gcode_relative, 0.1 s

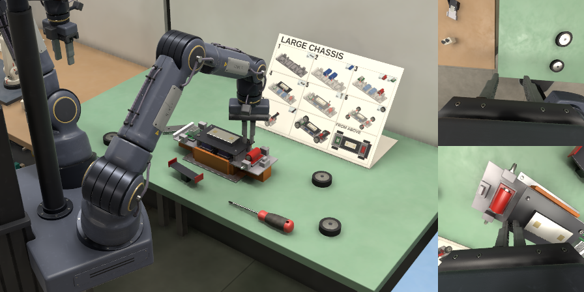R 547 0 88, 0 0 -100, -84 55 1, 8. L 199 521 217, 0 0 -100, 37 -93 0, 48. Base. Camera -327 -1349 1101, 42 73 -54, 86 -51 -1

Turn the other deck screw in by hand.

T1 G91 G1 X-0.2 Y-0.1 Z-1.0 A-0.1 B-0.3 C-9.9 S21.9
